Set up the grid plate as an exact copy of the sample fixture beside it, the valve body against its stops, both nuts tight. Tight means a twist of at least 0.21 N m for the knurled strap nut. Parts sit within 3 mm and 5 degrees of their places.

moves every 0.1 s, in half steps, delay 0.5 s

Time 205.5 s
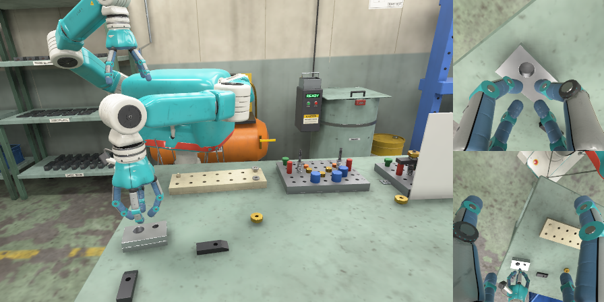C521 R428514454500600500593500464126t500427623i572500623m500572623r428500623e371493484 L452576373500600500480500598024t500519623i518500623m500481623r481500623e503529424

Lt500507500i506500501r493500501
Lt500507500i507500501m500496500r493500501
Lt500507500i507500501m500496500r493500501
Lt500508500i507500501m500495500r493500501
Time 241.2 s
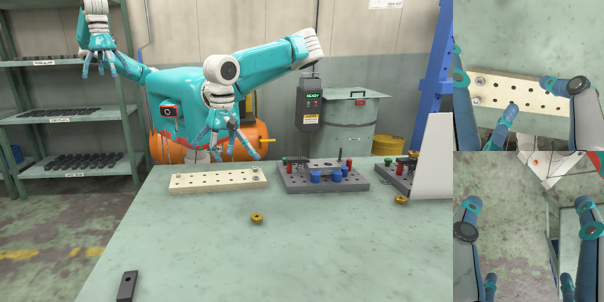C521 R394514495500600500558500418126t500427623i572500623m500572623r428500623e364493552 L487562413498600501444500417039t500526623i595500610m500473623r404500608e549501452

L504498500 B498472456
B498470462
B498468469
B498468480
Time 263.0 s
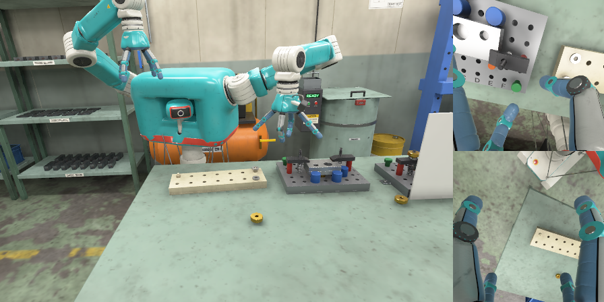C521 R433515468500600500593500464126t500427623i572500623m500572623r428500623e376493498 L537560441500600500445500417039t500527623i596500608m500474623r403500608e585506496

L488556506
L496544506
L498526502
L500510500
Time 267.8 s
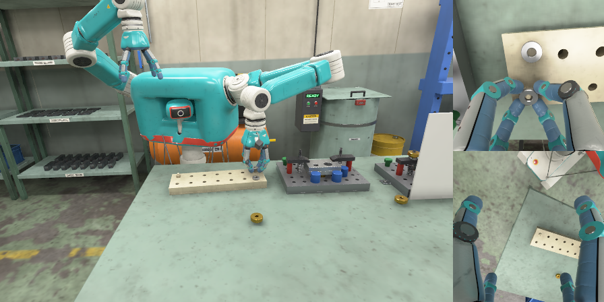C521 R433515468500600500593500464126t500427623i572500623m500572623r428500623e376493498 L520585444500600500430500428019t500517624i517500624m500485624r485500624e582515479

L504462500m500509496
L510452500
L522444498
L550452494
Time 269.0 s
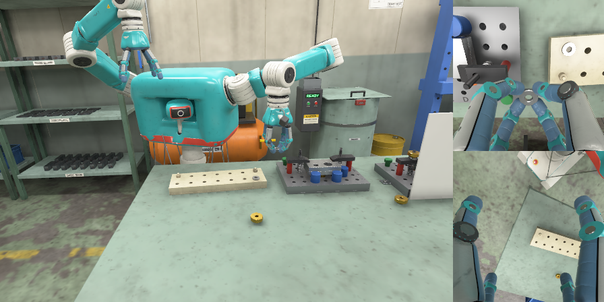C521 R433515468500600500593500464126t500427623i572500623m500572623r428500623e376494498 L540567441499600500430500428016t500516623i516500623m500486623r486500623e586506497

L504510500
L500508500
hold
hold
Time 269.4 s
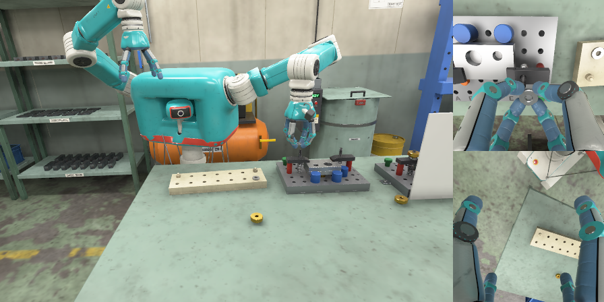C521 R433515468500600500593500464126t500427623i572500623m500572623r428500623e376493498 L553565439499600500430500428016t500516623i516500623m500486623r486500623e586504503

L500496502
hold
L500500502
L498502500500502500500
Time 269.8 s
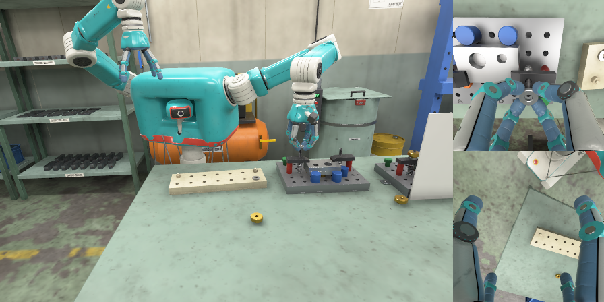C521 R433515468500600500593500464126t500427623i572500623m500572623r428500623e376493498 L553567438500600500430500428016t500516623i516500623m500486623r486500623e586504502

L498504500
L500504500
L500502502
L500502502
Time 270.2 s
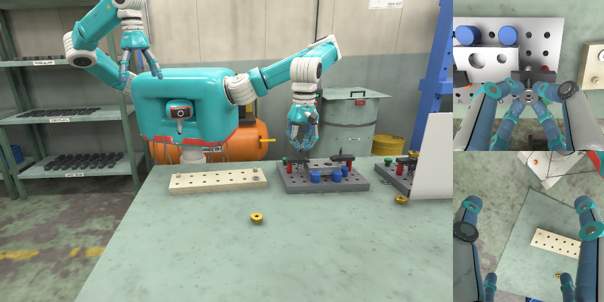C521 R433515468500600500593500464126t500427623i572500623m500572623r428500623e376493498 L553567438500600500430500428016t500516623i516500623m500486623r486500623e586504502

hold
L500498500500500498500
hold
L500496502
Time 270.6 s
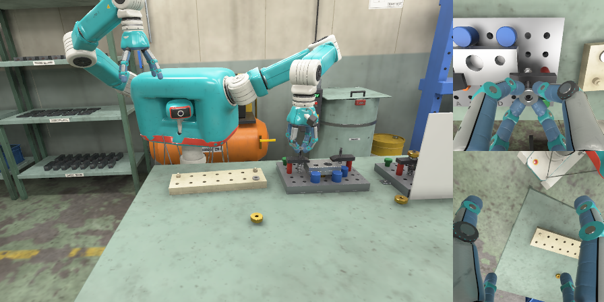C521 R433515468500600500593500464126t500427623i572500623m500572623r428500623e376493498 L553568438500600500430500429016t500516623i516500623m500486623r486500623e586504502

hold
L500500502
L500506500
L500510500
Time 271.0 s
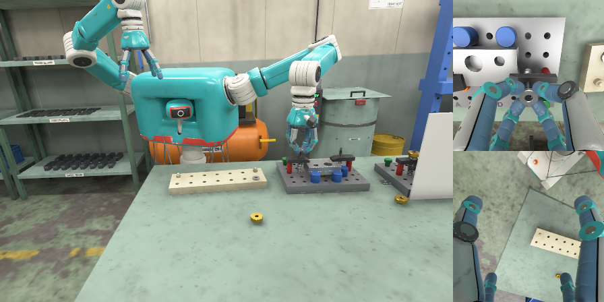C521 R433515468500600500593500464126t500427623i572500623m500572623r428500623e376493498 L553569438501600501430501429016t500516623i516500623m500486623r486500623e586504501

L500510502
L502510502
L502508500
L502504500
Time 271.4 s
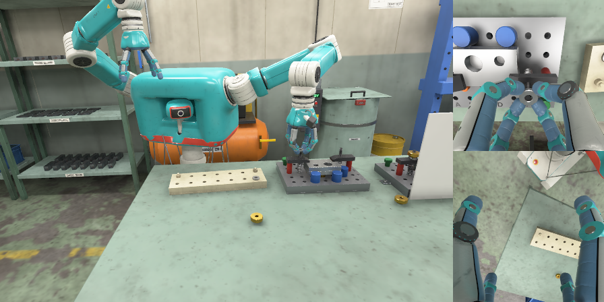C521 R433515468500600500593500464126t500427623i572500623m500572623r428500623e376493498 L553570438501600500430501429016t500516623i516500623m500486623r486500623e586504501

hold
hold
hold
Lt500497499i495500498m500505498r505500498
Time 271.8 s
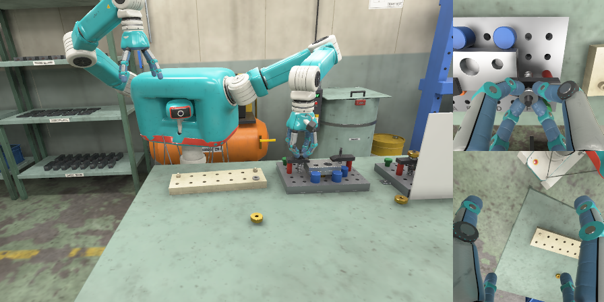C521 R433515468500600500593500464126t500427623i572500623m500572623r428500623e376493498 L553573438501600500429501429016t500516623i516500623m500486623r486500623e586504501

Lt500501500i499500500m500501500r501500500
Lt500502500i502500500m500498500r498500500
Lt500503500i503500500m500497500r497500500
Lt500503500i504500500m500496500r496500500
Lt500506500i507500500m500492500r492500500
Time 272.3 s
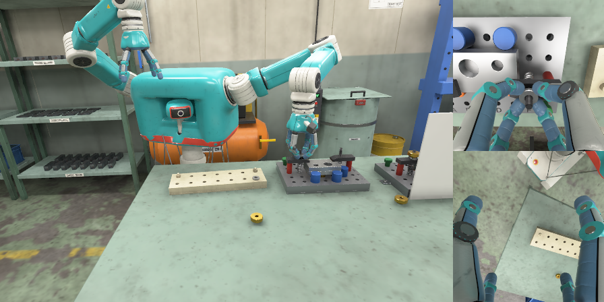C521 R433515468500600500593500464126t500427623i572500623m500572623r428500623e376493498 L553573438501600500430501429017t500516623i516500623m500485623r486500623e586505501

hold
Lt500504500r494500500
Lm500497500
hold
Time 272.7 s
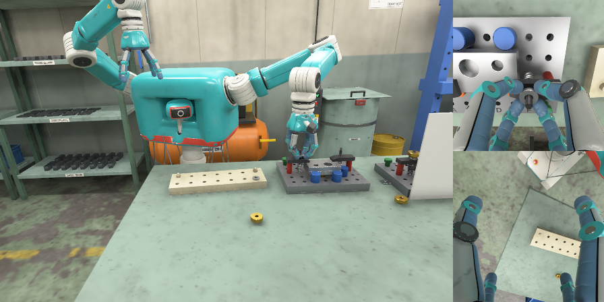C521 R433515468500600500593500464126t500427623i572500623m500572623r428500623e376493498 L553573438501600500430501429022t500519623i519500623m500483623r483500623e586504501

hold
hold
hold
hold
L500484500
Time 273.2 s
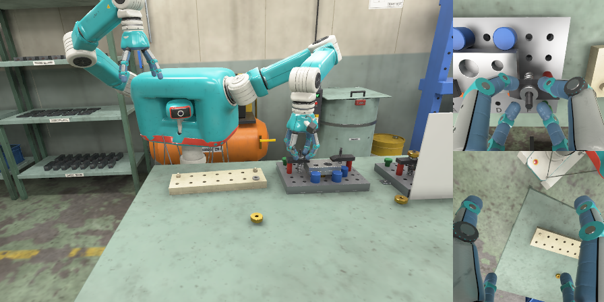C521 R433515468500600500593500464126t500427623i572500623m500572623r428500623e376493498 L553573438501600500430501429035t500525623i525500623m500476623r475500623e586504501

L500472500
L500460502
L498454502
L482460498
L458472494
L432492488
L412510484
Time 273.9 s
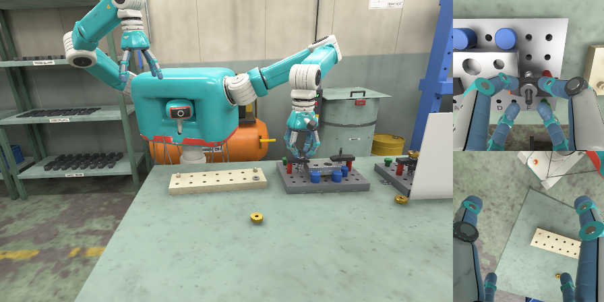C521 R433515468500600500593500464126t500427623i572500623m500572623r428500623e376493498 L553569438501600500430501429035t500525623i525500623m500476623r475500623e586504502

L404518484500500502500
L406518484
L422518486
L440522488
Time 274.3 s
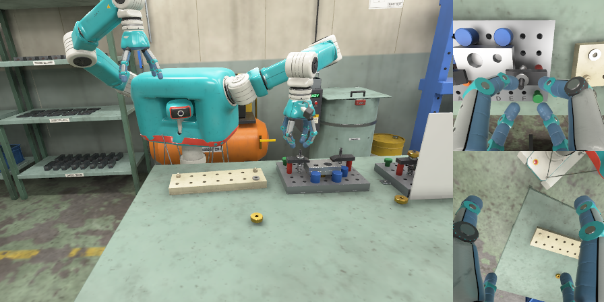C521 R433515468500600500593500464126t500427623i572500623m500572623r428500623e376493498 L547563437501600500430501429035t500525623i525500623m500476623r475500623e585506496

L462530492e482514464
L480538496
L492544500
L498546502
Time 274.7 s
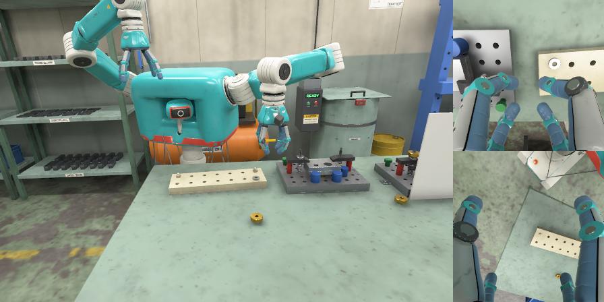C521 R433515468500600500593500464126t500427623i572500623m500572623r428500623e376493498 L525568433500600501430501429035t500525623i525500623m500476623r475500623e581513479

L500538502
L500526504
L502518504
L502516502
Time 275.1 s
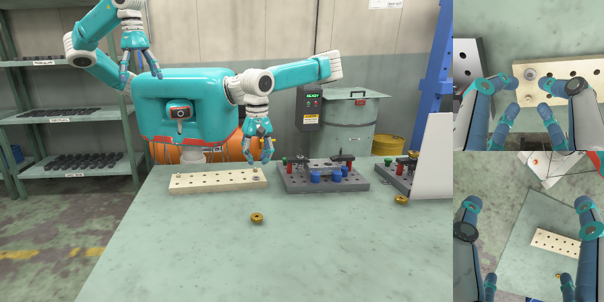C521 R433515468500600500593500464126t500427623i572500623m500572623r428500623e376494498 L519575431500600500430500429035t500525623i525500623m500476623r475500623e578516473

hold
L500500502
hold
hold
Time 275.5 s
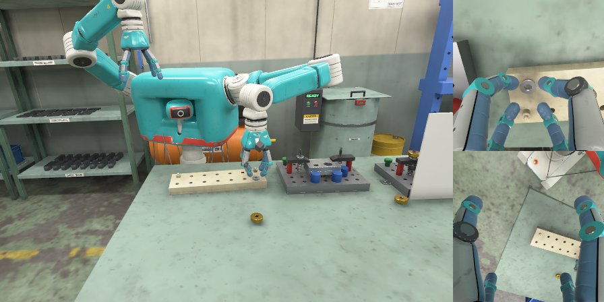C521 R433515468500600500593500464126t500427623i572500623m500572623r428500623e376493498 L519583432500600500430500429035t500525623i525500623m500476623r475500623e578518472

L502500500
L502502500
L502504500
L500502500
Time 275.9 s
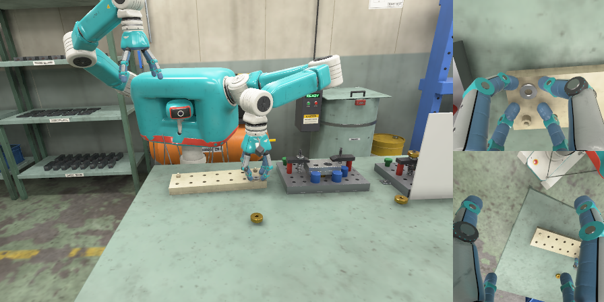C521 R433515468500600500593500464126t500427623i572500623m500572623r428500623e376494498 L519585432500600500430500429035t500525623i525500623m500476623r475500623e578518472

L500500500500498500500
hold
hold
Lt500495500i496500500m500504500r505500500
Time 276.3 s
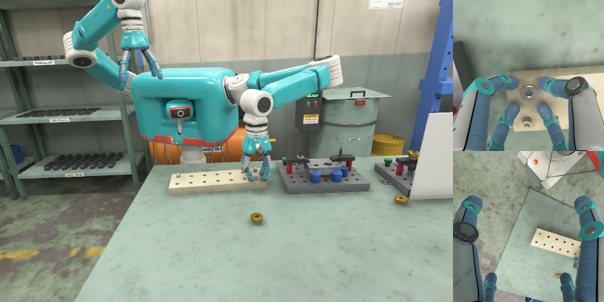C521 R433515468500600500593500464126t500427623i572500623m500572623r428500623e376494498 L519586431500600500430500429035t500525623i525500623m500476623r475500623e578518472

hold
Li496500500m500505500
Lt500495500i496500500m500505500r505500500
Li496500500r505500500
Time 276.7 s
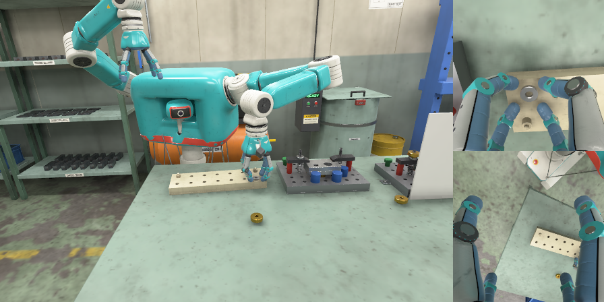C521 R433515468500600500593500464126t500427623i572500623m500572623r428500623e376494498 L519586431500600500430500428035t500524623i524500623m500475623r475500623e578519472

Lt500496500i496500500m500504500
Lt500495500i496500500m500504500r505500500
Li496500500m500504500r505500500
Lt500499500i496500500m500502500r505500500
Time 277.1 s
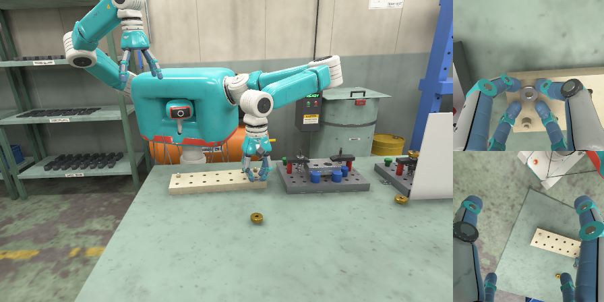C521 R433515468500600500593500464126t500427623i572500623m500572623r428500623e376494498 L519586431500600500430500428025t500519623i521500623m500480623r480500623e578519472

Lt500501500i495500500m500499500r499500500
Lt500496498i496500498m500505498r505500498
Lt500493497i492500496m500510496r509500496
hold
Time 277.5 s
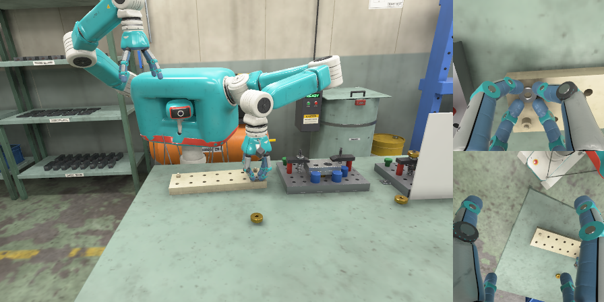C521 R433515468500600500593500464126t500427623i572500623m500572623r428500623e376494498 L519586431500600500430500428017t500514623i516500623m500483623r485500623e578519472

Lr509500496
hold
Lt500499500i497500499m500503499r503500499
L502502500t500503501i501500500m500499500r499500500
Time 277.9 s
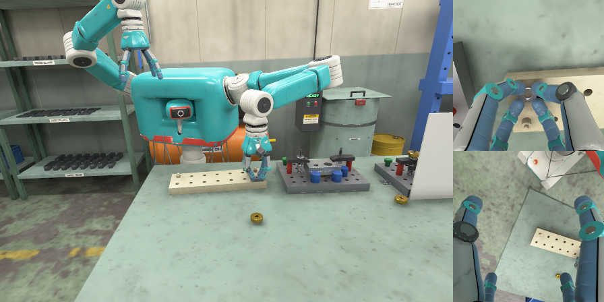C521 R433515468500600500593500464126t500427623i572500623m500572623r428500623e376494498 L519586431500600500430500428014t500513623i514500623m500485623r486500623e578519472

L502498500t500505501i502500500m500497500r497500500
L504490500t500506501i504500500m500496500r495500500
L504484500t500507502i505500501m500494501r494500501
L500480502t500509501i509500501m500491501r490500501
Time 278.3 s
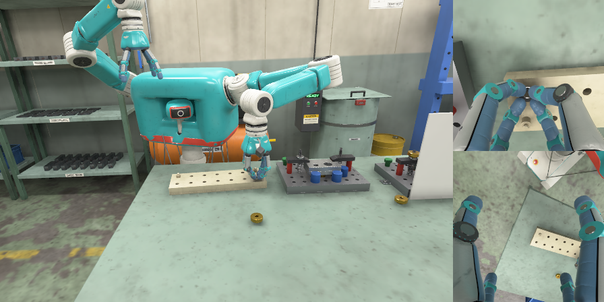C521 R433515468500600500593500464126t500427623i572500623m500572623r428500623e376494498 L519585431500600500430500428010t500509621i513500622m500486622r488500622e578519472

L500482502t500511501i510500501m500491501r489500501
L500486500
Lm500496500
Lt500502500
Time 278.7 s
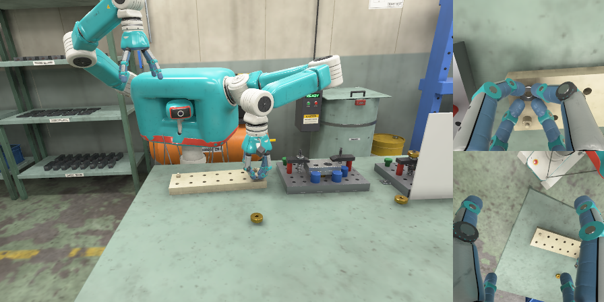C521 R433515468500600500593500464126t500427623i572500623m500572623r428500623e376494498 L520584431500600500430500428019t500515622i516500622m500483622r484500622e578518472

hold
Li501500500
L500496502
Lt500503501i504500501m500497501r496500501
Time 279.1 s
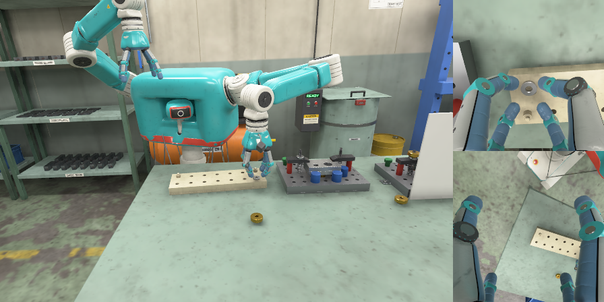C521 R433515468500600500593500464126t500427623i572500623m500572623r428500623e376493498 L520582431500600500430500428038t500526623i526500623m500474623r474500623e578517473

Lt500514503i516500503m500486503r483500504
Lt500529504i539500502m500470504r455500499
Lt500537500i555500492m500461500r446500492
Lt500531497i549500486m500466497r453500486
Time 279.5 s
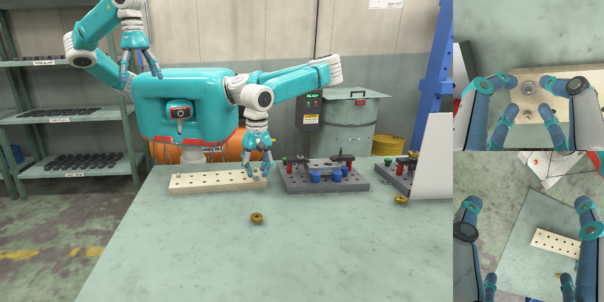C521 R433515468500600500593500464126t500427623i572500623m500572623r428500623e376493498 L520582431500600500430500428039t500526623i527500623m500474623r473500623e578517473

Lt500519496i530500487
Lt500509497r487500492
Li510500493r491500493
Li508500494r493500494
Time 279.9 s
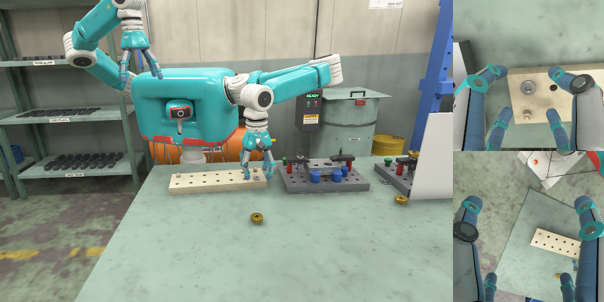C521 R433515468500600500593500464126t500427623i572500623m500572623r428500623e376494498 L519582431500600500430500428103t500559627i570500624m500442627r429500623e578517473

Lt500490500m500508499r494500495
L500498500500502500500t500487500m500511499
L500500502t500488500m500510499r498500499
Lt500492500m500510500
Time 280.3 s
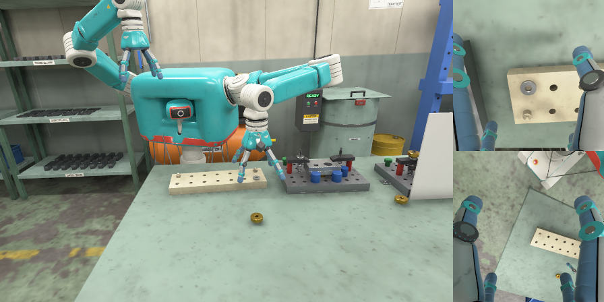C521 R433515468500600500593500464126t500427623i572500623m500572623r428500623e376494498 L519582431500600500430500428126t500572623i592500612m500428624r408500612e578517473

L500502504t500495500m500512500
L500504504t500495500m500512500
L500504504t500495500m500511500
L500502502t500494500m500512498
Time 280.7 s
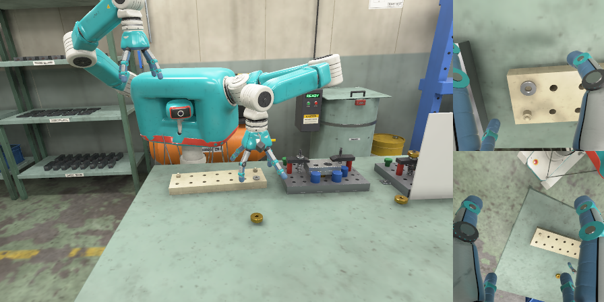C521 R433515468500600500593500464126t500427623i572500623m500572623r428500623e376494498 L519582431500600501429500429106t500559623i595500609m500439623r403500608e578518472

L500502502t500493500m500512495
Lt500492500m500512491
L502500502t500492499m500512490
Lt500493497m500511493
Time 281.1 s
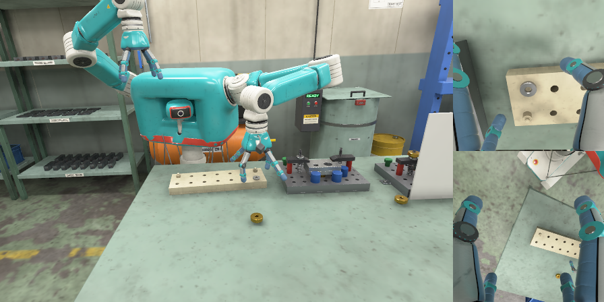C521 R433515468500600500593500464126t500427623i572500623m500572623r428500623e376494498 L519583432500600501430500429089t500553623i595500609m500451623r403500608e578518472

Lt500491494m500511496
L500496502t500489491m500503499
Lt500488491m500505499
Lt500490493
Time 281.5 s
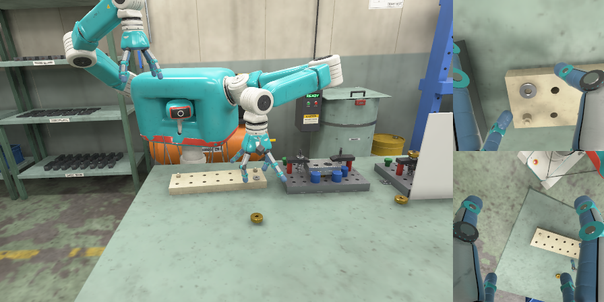C521 R433515468500600500593500464126t500427623i572500623m500572623r428500623e376494498 L519584432500600500430500429064t500544623i595500609m500466615r404500608e578518472

Lt500493497
Lt500495499
Lt500505503i501500499m500504499
Lt500500499i499500501m500510495r502500502
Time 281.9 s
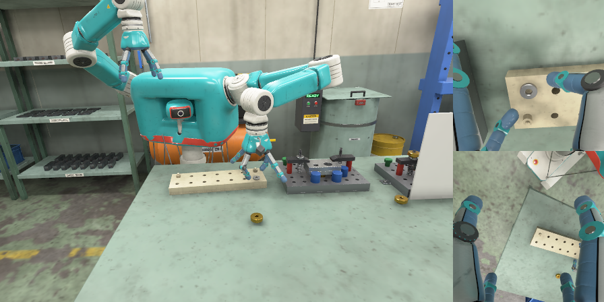C521 R433515468500600500593500464126t500427623i572500623m500572623r428500623e376494498 L520584432500600501430500429041t500530613i595500609m500475612r404500608e578518472

L500498500t500497499i501500499m500499500r501500500
L500504500m500497501
L502510502r499500499
L502510502i502500498r497500497
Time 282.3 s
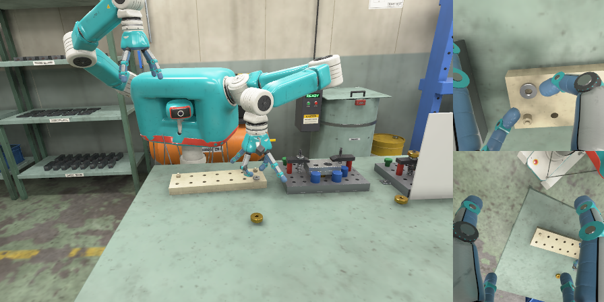C521 R433515468500600500593500464126t500427623i572500623m500572623r428500623e376494498 L520584432500600501430500429034t500525612i595500609m500477611r404500608e578518472

L502508500r497500497
L500506500r497500497
L500504502
hold
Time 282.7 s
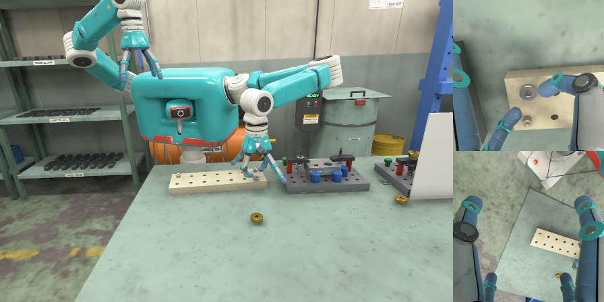C521 R433515468500600500593500464126t500427623i572500623m500572623r428500623e376494498 L520586432500600501430500429031t500523611i595500610m500478611r407500611e578519472

hold
hold
L500500500
L502502500
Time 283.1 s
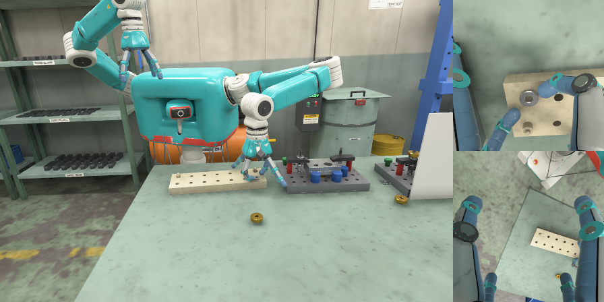C521 R433515468500600500593500464126t500427623i572500623m500572623r428500623e376494498 L520588431500600501430500429031t500523611i595500610m500477611r407500611e578519472

hold
hold
L500496502
hold
hold
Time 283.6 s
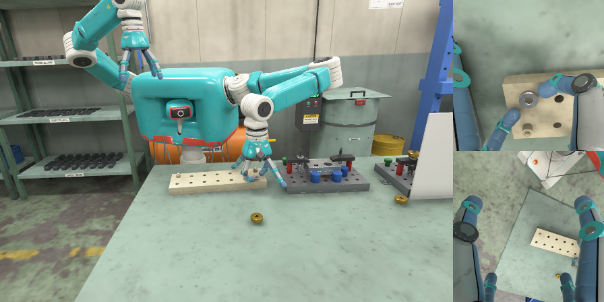C521 R433515468500600500593500464126t500427623i572500623m500572623r428500623e376494498 L520589431500600501429500429031t500523611i595500610m500477611r407500611e578520472

L500498502
L498500502
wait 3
Lt500496501m500504501r497500497
hold
Lt500496500m500504500
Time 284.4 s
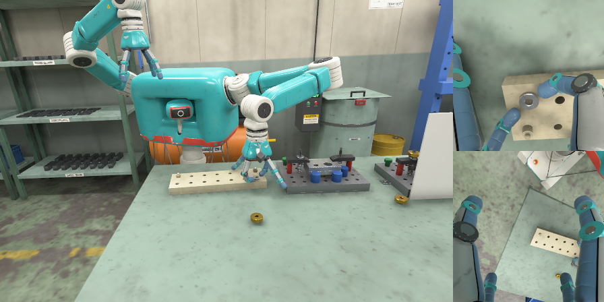C521 R433515468500600500593500464126t500427623i572500623m500572623r428500623e376493498 L520589432500600500430500429031t500522611i595500610m500477611r407500611e578520472

Lt500496500m500505500
Lm500505500
Lt500497500
Lt500501500m500501500
Lt500499499i500500499m500503498r498500498
Lt500498498i497500502m500505497r501500501
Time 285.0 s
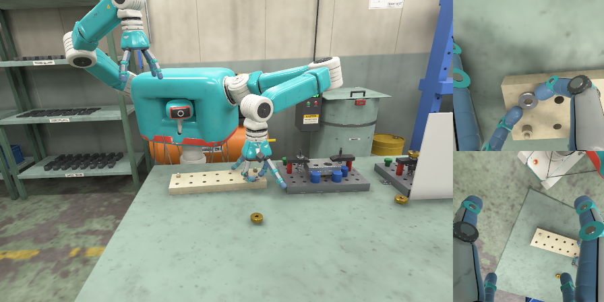C521 R433515468500600500593500464126t500427623i572500623m500572623r428500623e376494498 L519589432500600500430500429022t500517611i595500610m500482611r407500611e578520472

Li496500504m500504497r503500502
L502492500t500498499i497500502m500503499r503500502
L502488500
L500486500i499500500r505500503
L500486502i497500502m500502499r505500503
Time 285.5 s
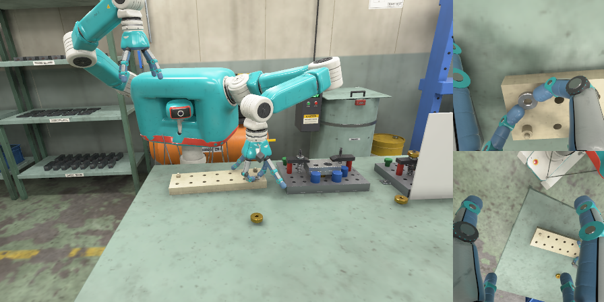C521 R433515468500600500593500464126t500427623i572500623m500572623r428500623e376494498 L519589432500600501430500429018t500516611i594500611m500484611r407500612e578520472

hold
Lr501500501
hold
hold
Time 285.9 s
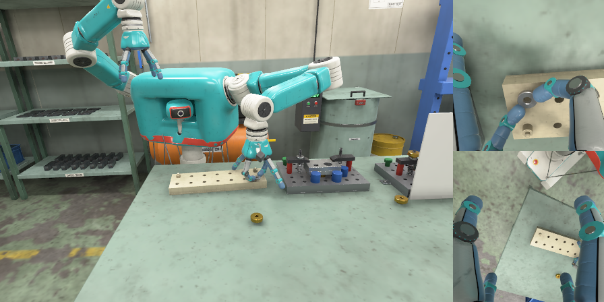C521 R433515468500600500593500464126t500427623i572500623m500572623r428500623e376494498 L520588431500600501429500429017t500516610i589500614m500485610r410500614e578519472

hold
hold
hold
hold
hold
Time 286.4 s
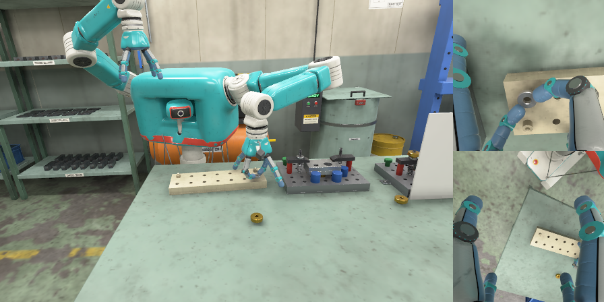C521 R433515468500600500593500464126t500427623i572500623m500572623r428500623e376494498 L520587432500600501430500429017t500516610i586500616m500485611r414500616e578519472

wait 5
L500490502
L500480502
L500472502
L500470502
L500462502
L500452500
L500442502
L502436502
L512440502
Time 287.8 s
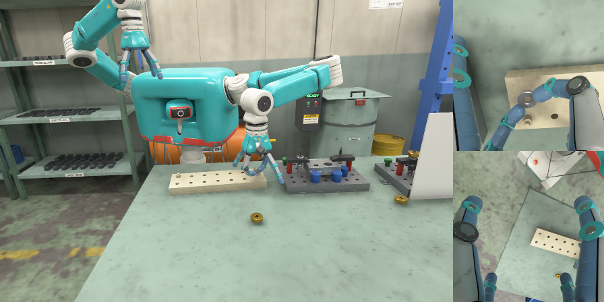C521 R433515468500600500593500464126t500427623i572500623m500572623r428500623e376494498 L519583432500600500430500429017t500516610i586500616m500485611r414500616e578518473

L526450502
L544464506
L560478508
L572490510
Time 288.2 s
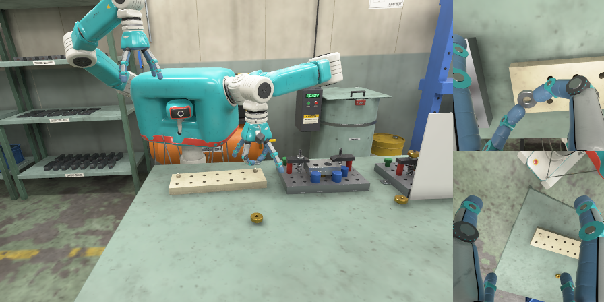C521 R433515468500600500593500464126t500427623i572500623m500572623r428500623e376494498 L519573432500600500429500429017t500516610i586500616m500485611r414500616e579515474

L578496508
L582498510
L582498512
L584496512
